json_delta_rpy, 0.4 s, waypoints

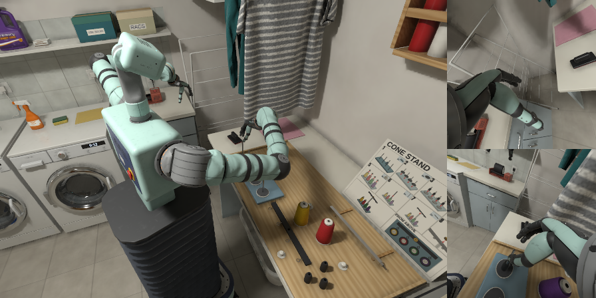R 462 45 191, -36 20 -91, 48 88 0, 36, tips 13 15 104, 20 63 105, 6 63 105. L 382 443 290, 0 0 -100, -94 -34 0, 81, tips 13 10 103, 18 -89 104, 3 -90 105. Base. Camera -172 -702 861, 45 66 -60, 80 -60 -6

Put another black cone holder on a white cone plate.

{"right": {"position": {"x": -27.7, "y": -58.5, "z": 55.4}, "rotation": {"roll": -2.0, "pitch": -0.9, "yaw": -6.4}, "grip": 0.45, "thumb": {"thumb_x": -0.1, "thumb_y": -0.1, "thumb_z": 0.0}, "index": {"index_x": 0.9, "index_y": 0.0, "index_z": 0.0}}, "left": {"position": {"x": -0.5, "y": -0.7, "z": 0.3}, "rotation": {"roll": 0.2, "pitch": -0.3, "yaw": 0.0}, "thumb": {"thumb_x": 0.0, "thumb_y": -0.1, "thumb_z": 0.0}}}
